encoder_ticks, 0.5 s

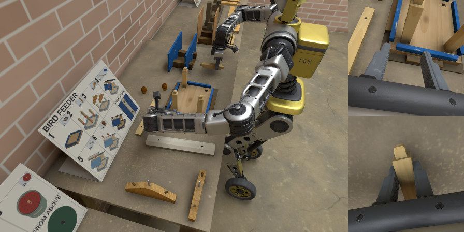R joints 64 43 -84 128 -112 92 -104, 313 -129 49, 0 0 -100, -12 99 0, 23. L joints 51 76 -65 73 -35 81 -103, 414 375 114, 8 -85 -53, -100 -9 0, 48. Torso joints 380. Base. Camera 135 1004 794, 26 -64 -72, -93 -37 0
2777,2541,1095,3500,771,3096,864,23,2625,2915,1303,2874,1647,2975,873,48,380,0,0,2048

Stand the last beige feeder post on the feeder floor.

2761,2516,1186,3424,952,3050,922,1,2625,2915,1303,2874,1647,2975,873,48,380,0,0,2048
